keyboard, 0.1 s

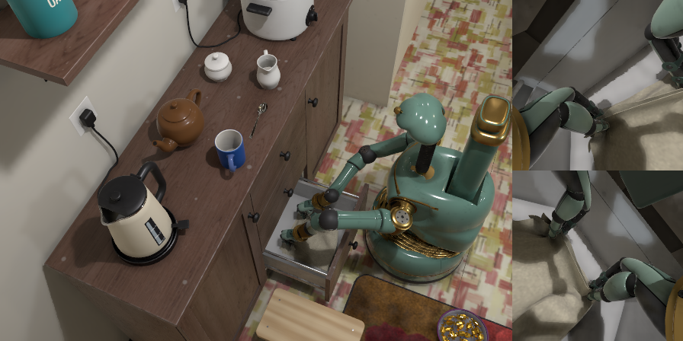R 14 1930 1019, -5 100 1, -98 -5 19, 0, tips 11 33 106, 19 40 105, 3 43 106. L -48 1934 909, 6 100 2, 98 -5 -19, 0, tips 12 -32 105, 18 -42 106, 3 -39 106. Camera 2068, -8 84 54, 100 10 0

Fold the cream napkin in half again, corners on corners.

R> a1 f1 L> a2 f1 w1 e1 j1
